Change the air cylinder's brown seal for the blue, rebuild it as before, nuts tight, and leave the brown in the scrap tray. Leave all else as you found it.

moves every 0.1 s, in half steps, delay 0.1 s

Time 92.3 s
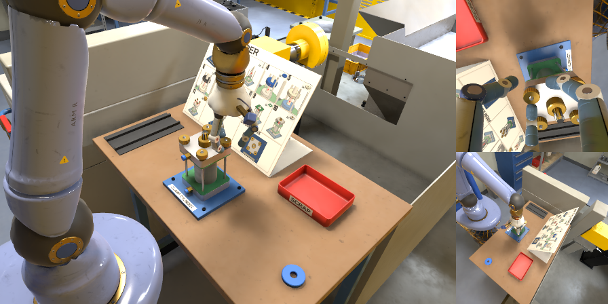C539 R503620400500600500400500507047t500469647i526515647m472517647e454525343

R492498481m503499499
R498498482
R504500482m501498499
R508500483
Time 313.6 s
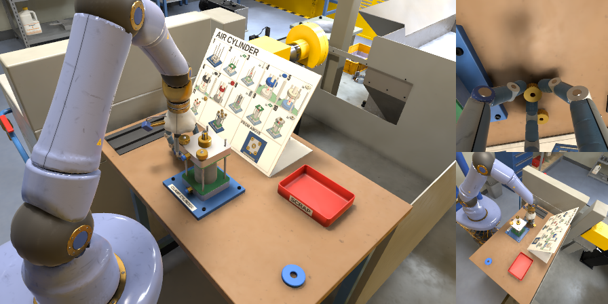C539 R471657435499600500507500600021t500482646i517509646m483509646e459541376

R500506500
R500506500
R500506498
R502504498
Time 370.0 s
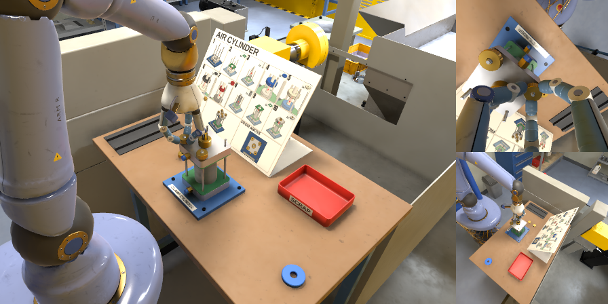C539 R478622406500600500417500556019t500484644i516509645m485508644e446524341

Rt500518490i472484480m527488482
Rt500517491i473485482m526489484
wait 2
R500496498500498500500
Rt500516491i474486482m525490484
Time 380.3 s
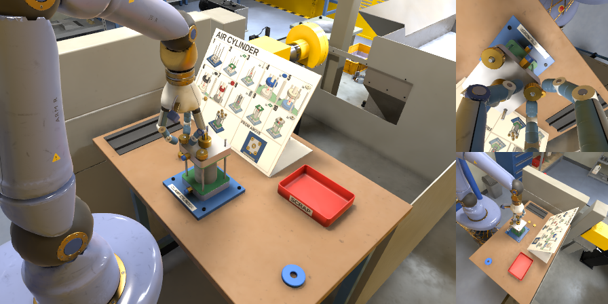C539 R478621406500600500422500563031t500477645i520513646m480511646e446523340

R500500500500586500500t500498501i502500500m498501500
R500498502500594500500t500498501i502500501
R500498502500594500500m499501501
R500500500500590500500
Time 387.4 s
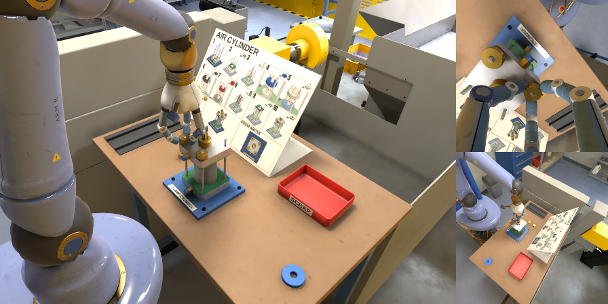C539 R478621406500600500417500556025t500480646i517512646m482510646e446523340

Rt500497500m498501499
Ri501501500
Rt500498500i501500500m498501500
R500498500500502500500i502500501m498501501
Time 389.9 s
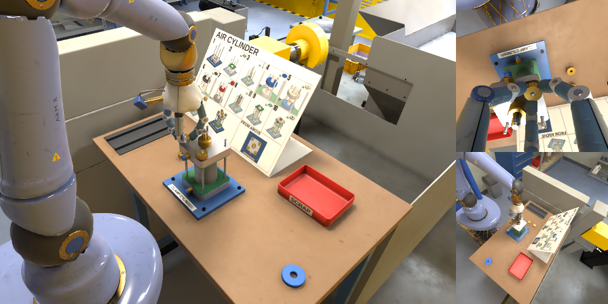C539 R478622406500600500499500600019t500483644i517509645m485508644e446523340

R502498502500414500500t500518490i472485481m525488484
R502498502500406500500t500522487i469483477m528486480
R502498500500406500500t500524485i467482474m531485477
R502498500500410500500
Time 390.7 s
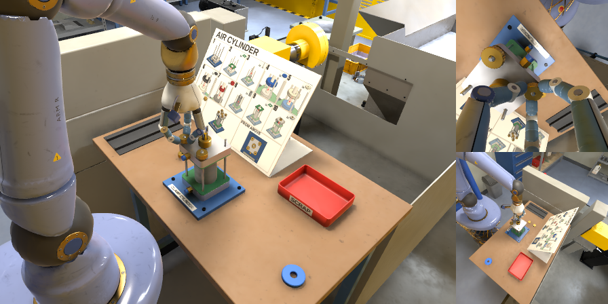C539 R478621406500600500417500556019t500484644i517509645m485508644e446523340

Rt500519489i471484479m527487481
Rt500509496i486492493m513494494
Rt500499500i500500501m500500501
Ri501500500m499500500
Rt500499499i501501499m499501499
Rt500499499i501501499m499501499
Rt500498500m499501500
Ri501501500m499501500
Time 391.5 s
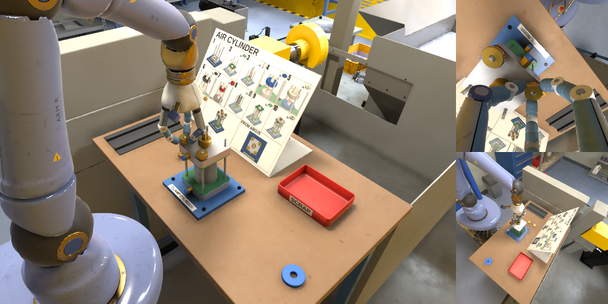C539 R479621406500600500417500556026t500480644i520511646m482510645e446523340

hold
R500498500500528500500t500499500i501501500m499501500
R500500500500564500500t500497501i502501500m498501501
R500500500500586500500t500496502m497502502
R498500500500594500500t500496502i501501501
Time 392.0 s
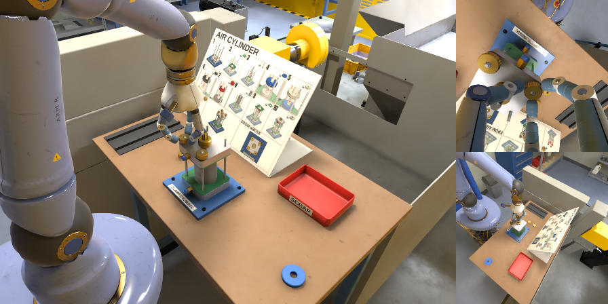C539 R478621406500600500439500579030t500478645i521512646m481511645e446523340

R498500500500592500500i501501501m498501501
R500498500500590500500t500498500
R500498500500562500500t500499500
R500500500500526500500
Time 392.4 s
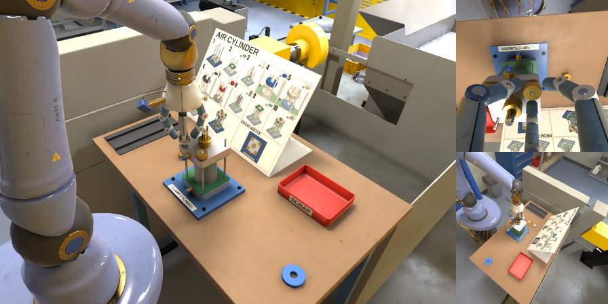C539 R478621406500600500502500600035t500474646i522513647m478512646e446523340

hold
hold
Rt500501500i499499500m501500500
Rt500505500i495497500m504498500
hold
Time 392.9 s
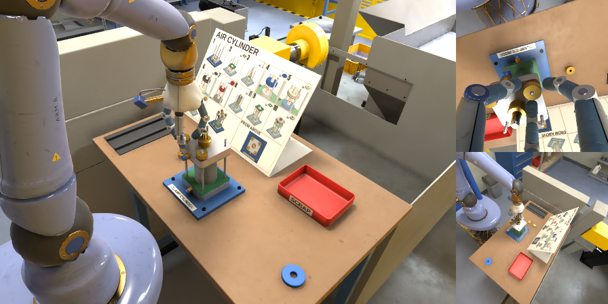C539 R478621406500600500507500600032t500476646i521512647m479512647e446523340

Rt500505500i495497500m504497500
Rt500505498i492496497m507496497
Rt500515493i481489489m519489490
R500500500500498500500m517490490
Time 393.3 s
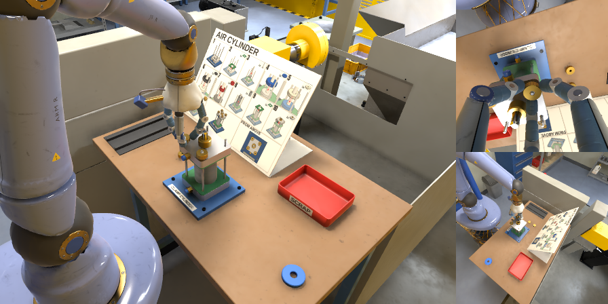C539 R478621406500600500507500600022t500481646i516510646m484509646e446523340

R500498500500472500500t500514493i481489489m517490490
R500498500500436500500t500513494i483490490m516490491
R500498500500414500500t500514494i483489490
R500498498500406500500t500516493i481487488m519490489
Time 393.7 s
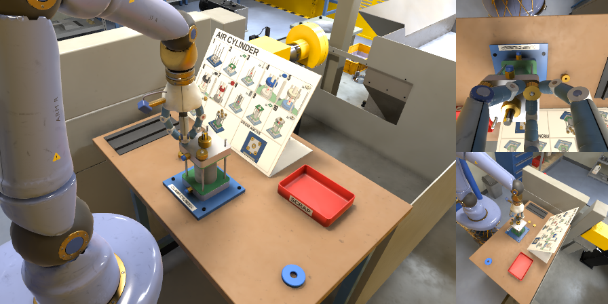C539 R478621406500600500467500594021t500481646i515510646m484508645e446523340

R500498498500406500500t500517491i479485486m522490487
R500500500500410500500
R500500500500438500500t500515492i481484487m521491488
Ri482484487
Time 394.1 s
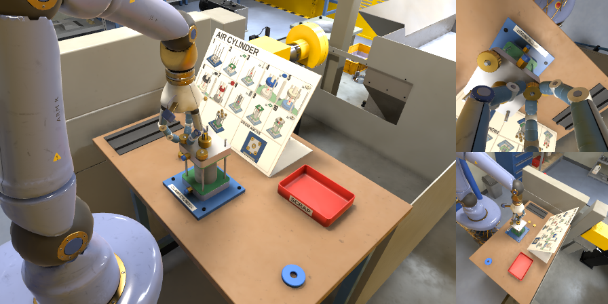C539 R478621406500600500418500558020t500482645i515511646m484508645e446523340

R500498498500496500500t500511494i486486490m517494491
Rt500510496i488487492m514495493
Rt500509496i488490493m513496494
Rt500504498i495495497m506498497
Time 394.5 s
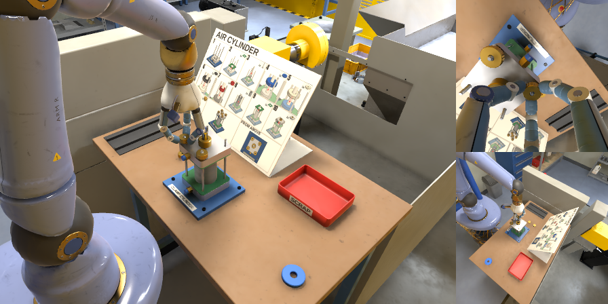C539 R478621406500600500417500556021t500481646i515510646m484508645e446523340

Rt500501500i500501500m500499500
Rt500499500i501501500m499500500
Rt500499500m499500500
R500500500t500498500i502500500m499501500
Rt500497500i503501500m498501500
hold
Ri503501500m498502500
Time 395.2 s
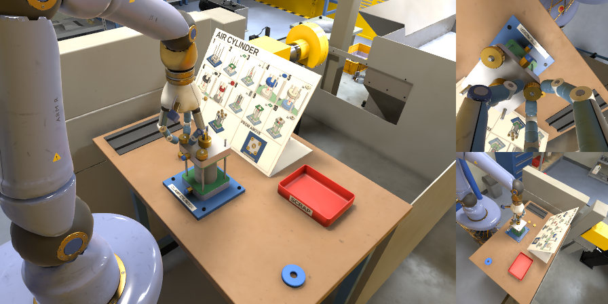C539 R478621406500600500417500556029t500477646i519513646m480510646e446523340

Rt500498500m498502500
Ri502500500m498502500
R500500500500528500500t500498500i502500500m498502500
R502500500500564500500
R500500500500586500500
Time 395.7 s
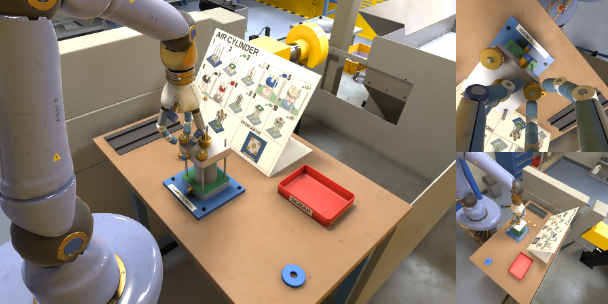C539 R478621406500600500427500568034t500475646i521513646m478512646e446523340

R498498500500594500500
R498498500500594500500
R500500500500588500500
R502500500500562500500
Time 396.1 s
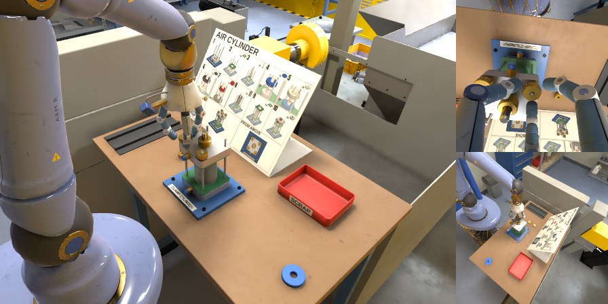C539 R478621406500600500488500599035t500475646i522513646m478513646e446523340

R500500500500526500500
hold
hold
Ri500499500
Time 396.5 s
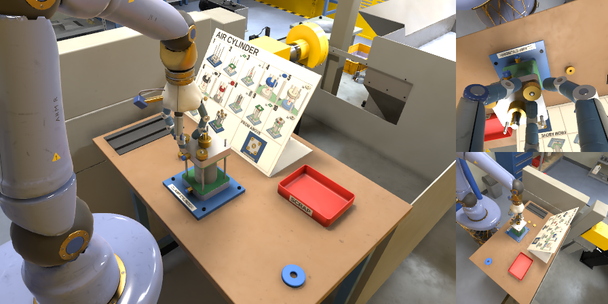C539 R478621406500600500507500600035t500475646i522513646m478513646e446523340

Rt500504500i497497500m503498500
hold
Ri496498500m503498500
Rt500504500i496498500m504498500
Rt500501500i498499499m502499499
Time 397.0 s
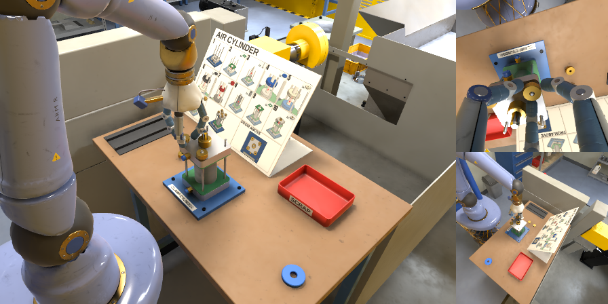C539 R478621406500600500507500600028t500478646i519511646m480511646e446523340

Rt500511495i485491492m515492492
Rt500519490i475486484m524486485
Rt500519490i475486484m523487485
R500498500500472500500t500520489i473485482m525486484
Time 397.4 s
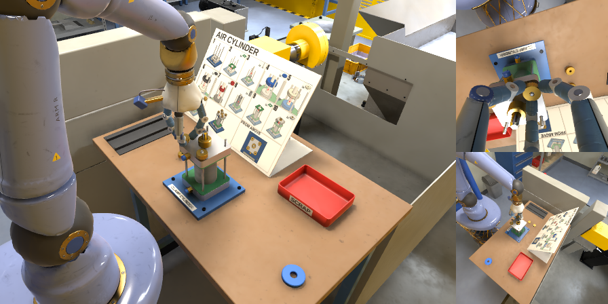C539 R478621406500600500507500600020t500482645i516509645m484508644e446523340

R500498500500436500500i474486482m524487484
R500498498500414500500i474486482m525487483
R500498498500406500500t500522487i471484479m529486480
R500498498500406500500t500524486i469482476m532484477
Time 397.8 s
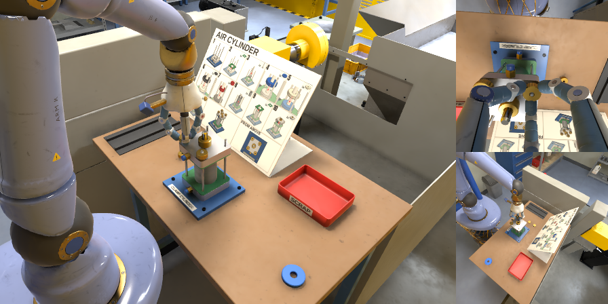C539 R478621406500600500458500591020t500483645i515509645m484508644e446523340

R500498500500410500500t500526484i467481473m533484474
R500498500500438500500m533484475
R500498500500476500500t500525485i468481474
Rt500521488i472483479m530486480
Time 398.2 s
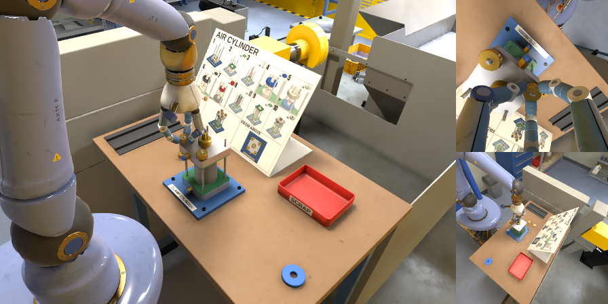C539 R478621406500600500417500556019t500483644i515509645m484508644e446523340

R500498500500500500500t500516492i478486485m524490486
hold
Rt500515493i479488487m522491488
Rt500507497i490494495m510495495
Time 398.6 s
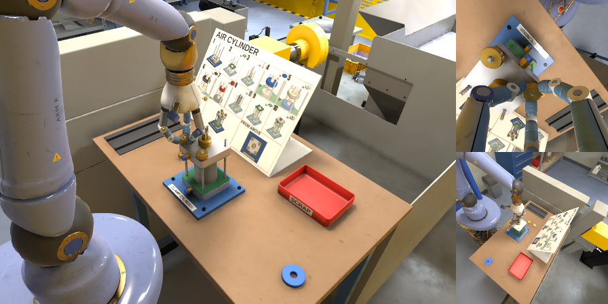C539 R478621406500600500417500556021t500482645i516509646m483508645e446523340

Rt500500499i499500500m500499500
Rt500499500i501501500m499500500
Rt500499500m499501500
Rt500499499i501501499m499501499
Rt500498499i502501499m499501499
Rm499501500
Rt500499500
R500500500500528500500t500499501i502501501m499501501
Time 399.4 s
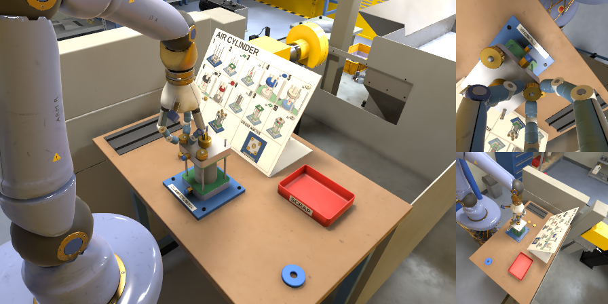C539 R478621406500600500417500556027t500478644i519511645m481510645e446523340

R500500500500566500500t500497501i502501501m498502501
R500500498500586500500t500497501i502501501m498502501
R500498498500592500500t500497501i502501501m498502501
R500498500500592500500t500498501
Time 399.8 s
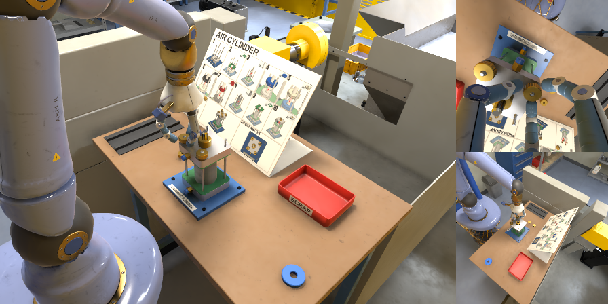C539 R478621406500600500454500589032t500476645i521512646m479512646e446523340

R500498500500590500500
R500500500500562500500
R500500500500526500500
hold
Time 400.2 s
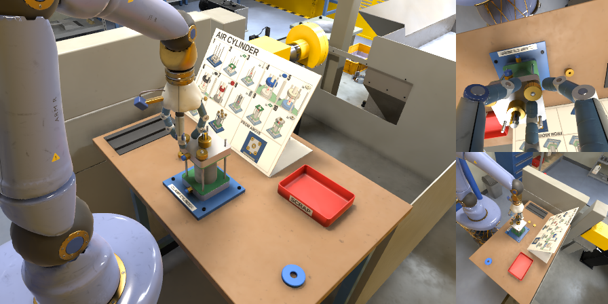C539 R478621406500600500507500600035t500474646i522512646m478512646e445523340

hold
Ri499500500
Rt500504500i496498500m504498500
hold
Rt500504500i496498500
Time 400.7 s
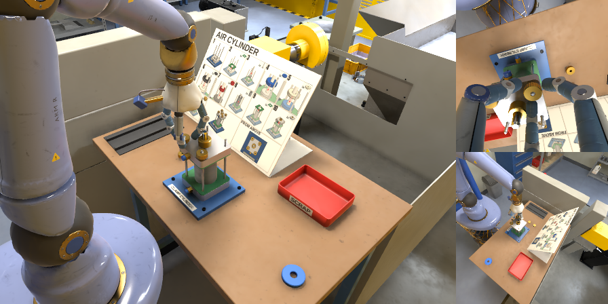C539 R478621406500600500508500600029t500477646i519511647m481511646e445523340

Rt500501500i499499500
Rt500511496i485491493m514492493
Rt500523488i471483480m528484481
Rt500529482i464479469m536479470
R500498498500498500500t500522488i471484478m529483479
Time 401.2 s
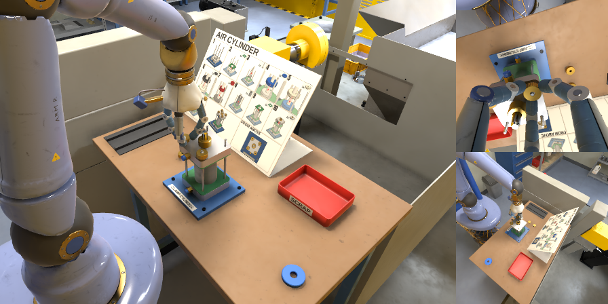C539 R478621406500600500508500600020t500482645i516509646m484509645e446523340

R500498498500472500500t500520489i473485481m528484481
R502498500500436500500m527484481
R502498500500412500500t500519489
R502496498500406500500
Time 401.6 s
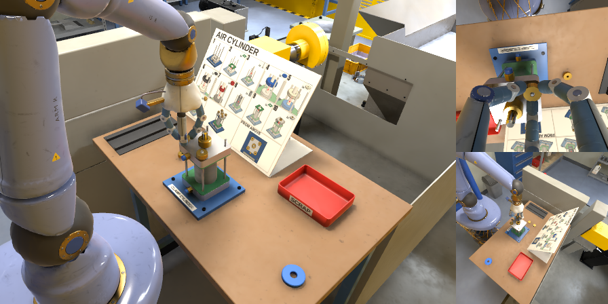C539 R478621406500600500475500597020t500483645i515509645m484510645e446523340

R502496500500408500500
R502498500500410500500
R502498500500438500500t500520489i473484480m527483480
R502498500500474500500
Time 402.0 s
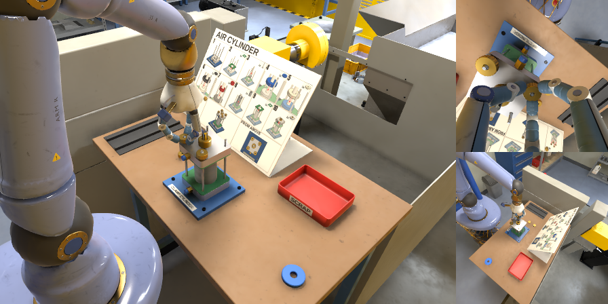C539 R478621406500600500420500560020t500483645i515509645m484510645e446523340

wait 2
Rt500513493i481489488m519488488
Rt500503499i495497498m505497498
Rt500499500i501500500m499500500
Rt500499500i501500500m499501500
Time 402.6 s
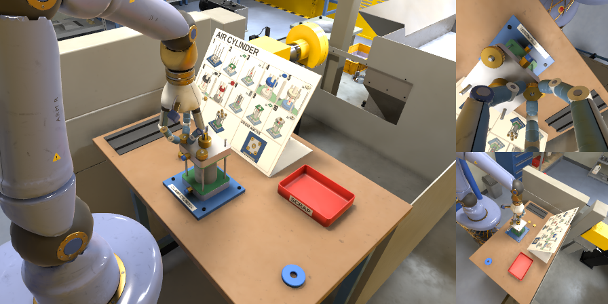C539 R478621406500600500417500556023t500481645i517510646m483510646e446523340

Rt500498500i501500500m499501500
Rt500498500i501501500m499501500
Rt500498500i501501499m498501500
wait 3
R500500500500512500500t500498500i502501500m499500500
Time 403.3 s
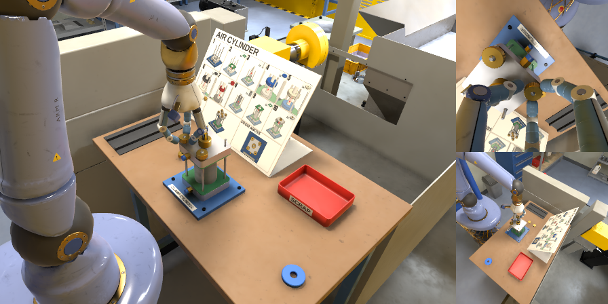C539 R478621406500600500417500556029t500478645i519511645m480512646e446523340

R500500500500546500500t500497501i503501501m498501500
R500498500500578500500t500497501i503501501
R498498500500592500500t500498501i502501501m498501501
R498500500500594500500
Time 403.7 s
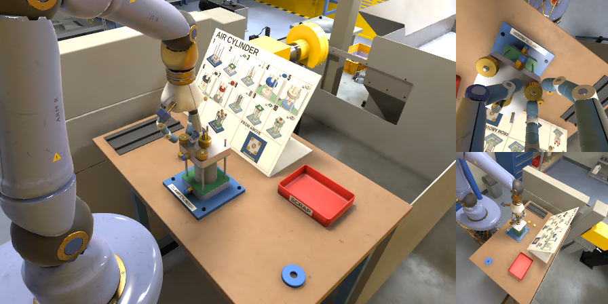C539 R478621406500600500447500585033t500476646i522512646m479513646e446523340

R500502500500592500500t500499500
R500500500500578500500t500499500
R500500500500542500500
R500500500500512500500
